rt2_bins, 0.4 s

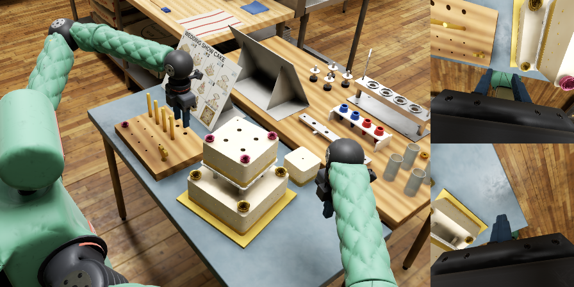R 697 -344 265, 0 0 -100, -26 -97 0, 0. L 578 197 287, 0 0 -100, -1 -100 0, 42. Base. Camera 16 -749 1151, 45 60 -66, 81 -59 1

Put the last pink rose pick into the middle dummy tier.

0 128 128 128 128 128 128 255 118 197 98 128 128 128 158 128 128 128
